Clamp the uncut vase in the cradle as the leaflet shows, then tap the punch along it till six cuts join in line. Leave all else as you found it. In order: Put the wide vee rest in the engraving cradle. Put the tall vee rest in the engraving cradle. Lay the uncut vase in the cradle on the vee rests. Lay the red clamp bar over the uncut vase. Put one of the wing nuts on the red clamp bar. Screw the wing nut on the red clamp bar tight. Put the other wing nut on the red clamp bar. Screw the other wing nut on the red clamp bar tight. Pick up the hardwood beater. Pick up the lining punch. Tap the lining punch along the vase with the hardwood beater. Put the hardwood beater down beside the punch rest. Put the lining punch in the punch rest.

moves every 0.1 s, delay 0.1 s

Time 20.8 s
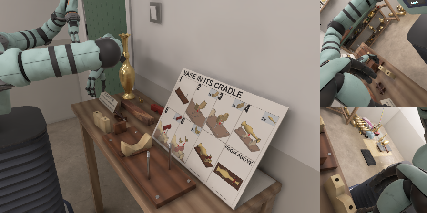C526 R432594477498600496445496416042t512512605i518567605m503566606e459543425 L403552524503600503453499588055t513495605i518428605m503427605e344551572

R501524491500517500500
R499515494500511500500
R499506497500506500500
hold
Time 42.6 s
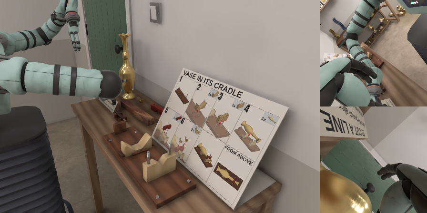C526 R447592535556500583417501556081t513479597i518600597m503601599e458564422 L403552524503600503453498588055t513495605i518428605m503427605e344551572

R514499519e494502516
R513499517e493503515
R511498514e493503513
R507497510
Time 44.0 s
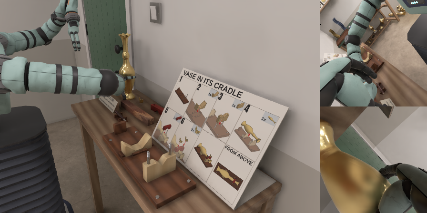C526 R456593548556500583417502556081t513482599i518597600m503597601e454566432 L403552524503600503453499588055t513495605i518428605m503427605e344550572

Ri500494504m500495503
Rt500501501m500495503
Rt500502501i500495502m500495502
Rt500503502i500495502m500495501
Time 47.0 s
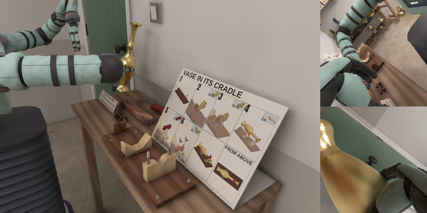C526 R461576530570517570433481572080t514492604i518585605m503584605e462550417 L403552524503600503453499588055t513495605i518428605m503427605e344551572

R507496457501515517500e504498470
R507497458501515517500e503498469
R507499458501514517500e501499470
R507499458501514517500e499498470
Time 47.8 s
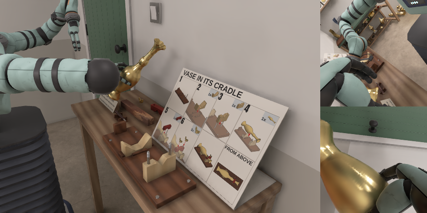C526 R470578491574555538486458590080t512491604i518584606m504583606e462546389 L403552524503600503453499588055t513495605i518428605m503427605e344550572

R508500458501514517500e491488468
R508500458501515517500t499533502i499481502e489487469
R509500459500515517500e487485469
R510501458500515517500e484484470
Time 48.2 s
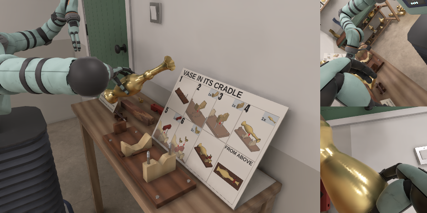C526 R474581471564573524516457589080t512491604i518584606m504583606e458541374 L403552524503600503453498588055t513495605i518428605m503427605e344551572

R509501457501515517500
R509502457501515517500
R509503458500514517500
R509505459500514517500
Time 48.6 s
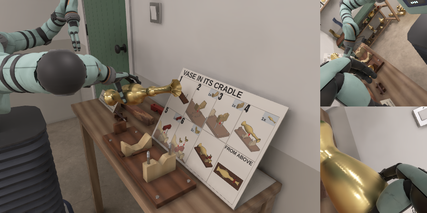C526 R478584451547588512546465582080t512491604i518583606m503583606e450534359 L403552524503600503453498588055t513495605i518428605m503427605e344550572

R509506459501515517500
R508507460500514516500
R508509462500513515500
R507512467500511513500
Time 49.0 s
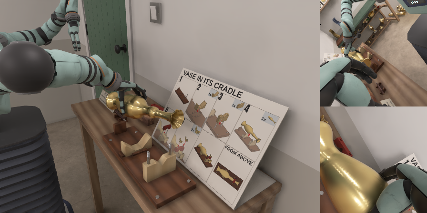C526 R481589432524597505569479569080t511492604i518583606m503583606e439529348 L403552524503600503453498588055t513495605i518428605m503427605e344551572

R505514472500509511500
R504514478500507508500t501533502
R503513484500506506500
R501511490500504504500
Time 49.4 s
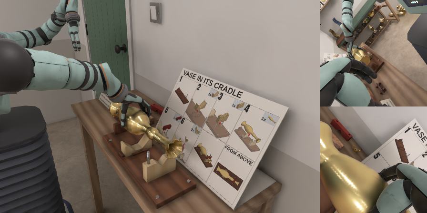C526 R483597419508600503580492559079t511492604i518583606m503583606e434527344 L403552524503600503453498588055t513495605i518428605m503427605e344551572

R499509494500502502500
R498506498
R499503500t502532502
R499501500
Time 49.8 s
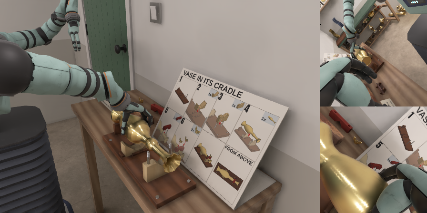C526 R483603416504600503583495556079t511492604i518584606m503583606e434528344 L403552524503600503453498588055t513495605i518428605m503427605e344550572

hold
hold
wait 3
R498497501
hold
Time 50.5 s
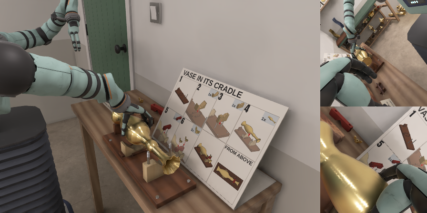C526 R483604416504600503583495555079t512492604i518584606m503583606e434528344 L403552524503600503453498588055t513495605i518428605m503427605e344550572

hold
hold
R500498499499501500500
R501501499498501500500
R502504499498501499500
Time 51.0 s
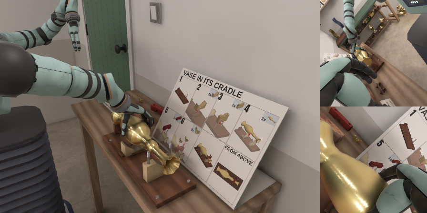C526 R483604416504600502583496555079t512492604i518584606m503583606e435528345 L403552524503600503453498588055t513495605i518428605m503427605e344550572

R503506498498502499500
R501507499498501499500
R498506501
R497503502
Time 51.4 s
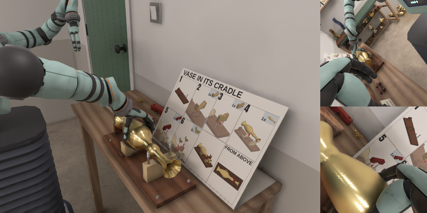C526 R484608415505600499584496554079t512492604i518584606m503583606e437530346 L403552524502600503453498588055t513495605i518428605m503427605e344550572

R496501502
R496501503
R498501503
R499500502
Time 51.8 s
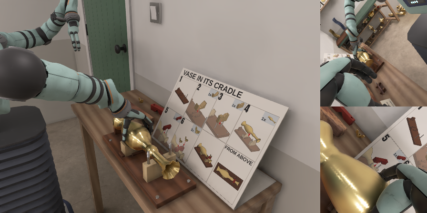C526 R483609416505600499584496554080t512491603i517583606m503583606e438531346 L403552524503600503453498588055t513495605i518428605m503427605e344550572

R499501501t503532503i499483502m501484500
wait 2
R499502501t501516503i500492501m500492500
Rt500501500i501500500m500501500
Rt500499500i500501500
Ri500502500m500502500
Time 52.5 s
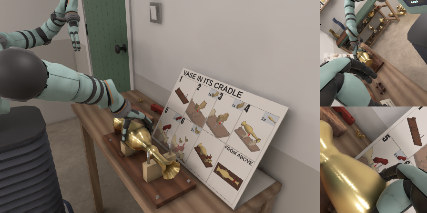C526 R483609416505600499584496554081t510489603i517584605m503584606e438531347 L403552524503600503453498588055t513495605i518428605m503427605e344551572

Rt501500500i500502500m500502500
Rt501501500i500502499m500503500
Rt502496498i500508496m500509497
Rt504490494i501514492m500513494
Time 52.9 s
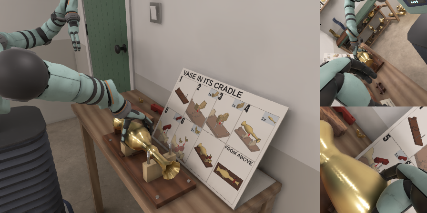C526 R483610416505600499584496554081t511486602i517588605m503586606e438532347 L403552524503600503453498588055t513495605i518428605m503427605e344551572

Rt502491494i501515490m500512494
Rt502496497i501511492
Rt500501500i500503497
R499498500t500502501i500499500
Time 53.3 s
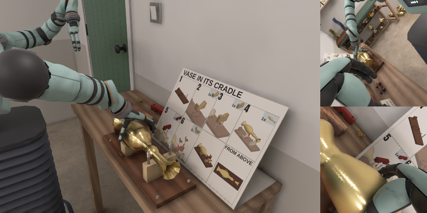C526 R483610416505600499584496554081t513477596i518601597m503599600e439532347 L403552524503600503453498588055t513495605i518428605m503427605e344550572

Ri500498502
Rt499500499
R499497500
R499494500
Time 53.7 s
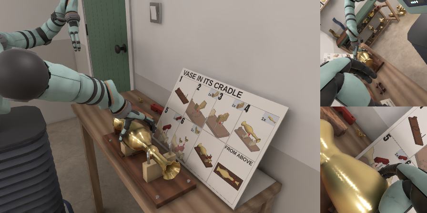C526 R483610416505600499584496554081t513479598i518600598m503599600e439532347 L403552524503600503453498588055t513495605i518428605m503427605e344550572

R499486500
R498476500
R498468500
R498461500
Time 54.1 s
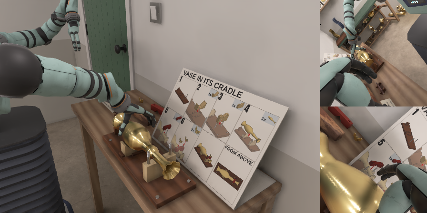C526 R483602416505600499584496554081t512479598i518599598m503600600e436529346 L403552524503600503453498588055t513495605i518428605m503427605e344550572

R498464499
R499474499
R500484500
hold
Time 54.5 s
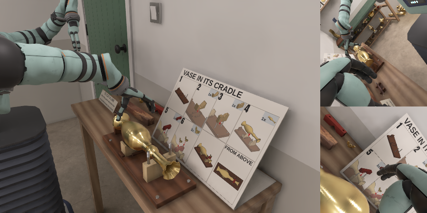C526 R483589416505600499584496554081t512479598i518599598m503600600e432525343 L403552524503600503453498588055t513495605i518428605m503427605e344550572

R499497500
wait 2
Rt501500500
R499499500t501502502i500497502m500499501
Rt502506504i500494504m500495503
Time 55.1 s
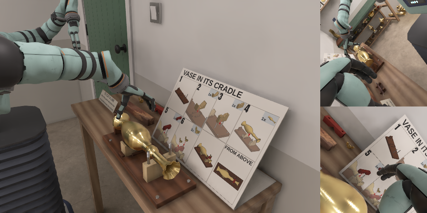C526 R483588416505600499584496554081t512479598i518599598m503600600e431525343 L403552524503600503453498588055t513495605i518428605m503427605e344550572

Rt502508505i500491505m500492505
Rt500509504i500492504m500491505
hold
hold
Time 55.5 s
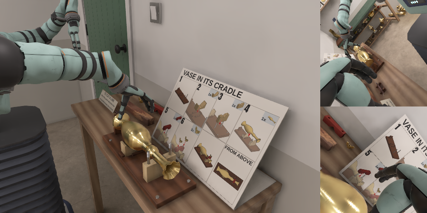C526 R483589416505600499584496554081t514486602i518591603m503593604e432525343 L403552524503600503453498588055t513495605i518428605m503427605e344550572

hold
hold
hold
B500496500
B500486500
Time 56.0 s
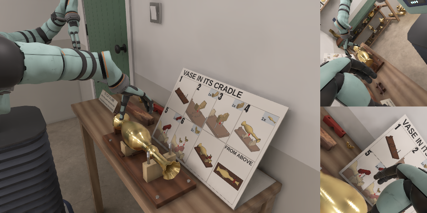C526 R483589416505600499584496554081t513490603i518589604m503589605e432525343 L403552524503600503453498588055t513495605i518428605m503427605e344550572

B501471500
B501458501
B501449501
B502444500
